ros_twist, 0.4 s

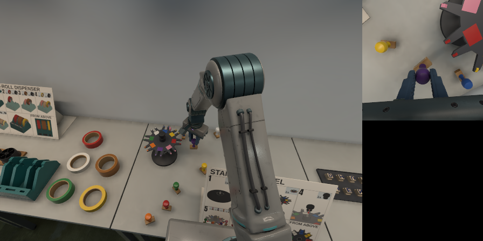R 536 159 134, 0 0 -100, 50 87 0, 25. Base. Camera 4 160 812, 70 8 -71, 12 -99 0

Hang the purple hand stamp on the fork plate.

twist: {linear: {x: -0.192, y: 0.114, z: 0.057}, angular: {x: 0.00, y: -0.01, z: -0.16}}
gripper: {position: 0.016}
cmd_vel: {linear: {x: 0.000, y: 0.000}, angular: {z: 0.000}}
